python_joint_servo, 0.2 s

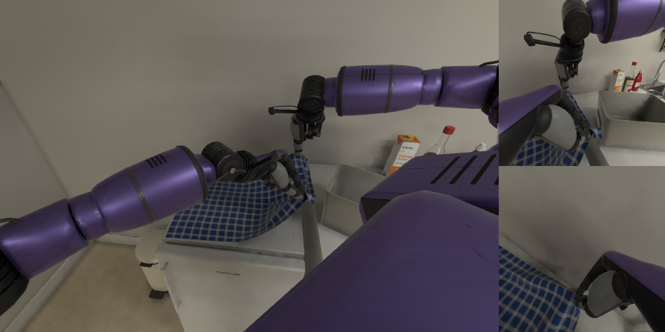R joints -30 102 25 113 59 -75 81, 661 -764 212, -6 -4 -100, 69 -72 -1, 0, tips 27 71 216, 29 95 217, 11 79 110, -17 75 98, -39 74 89. L joints 79 -18 -88 72 -103 35 -130, 471 -559 212, -47 -45 -76, -62 78 -8, 0, tips 26 -69 216, 29 -95 218, 12 -79 110, -18 -75 98, -39 -73 89. Torso joints 524. Head -38 34. Camera 112 -55 729, 65 -51 -57, -61 -79 1
right.servo_j([-0.516, 1.780, 0.437, 1.968, 1.033, -1.314, 1.419])
right.gripper.move(0.000)
right.move_thumb(0.027, 0.071, 0.216)
right.move_index(0.029, 0.095, 0.217)
right.move_middle(0.011, 0.079, 0.110)
right.move_ring(-0.017, 0.075, 0.098)
right.move_little(-0.039, 0.074, 0.089)
left.servo_j([1.384, -0.313, -1.543, 1.262, -1.798, 0.619, -2.266])
left.gripper.move(0.000)
left.move_thumb(0.026, -0.069, 0.216)
left.move_index(0.029, -0.095, 0.218)
left.move_middle(0.012, -0.079, 0.110)
left.move_ring(-0.018, -0.075, 0.098)
left.move_little(-0.039, -0.073, 0.089)
torso.move(0.524)
head.move(-0.661, 0.593)

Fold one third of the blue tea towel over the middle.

right.servo_j([-0.509, 1.779, 0.438, 1.967, 1.036, -1.319, 1.413])
right.move_thumb(0.030, 0.097, 0.206)
right.move_index(0.033, 0.071, 0.208)
right.move_middle(0.011, 0.078, 0.110)
right.move_ring(-0.018, 0.075, 0.097)
right.move_little(-0.037, 0.073, 0.089)
left.servo_j([1.385, -0.313, -1.543, 1.263, -1.799, 0.620, -2.263])
left.move_thumb(0.029, -0.096, 0.206)
left.move_index(0.033, -0.070, 0.208)
left.move_ring(-0.018, -0.076, 0.097)
left.move_little(-0.038, -0.073, 0.089)
head.move(-0.661, 0.590)
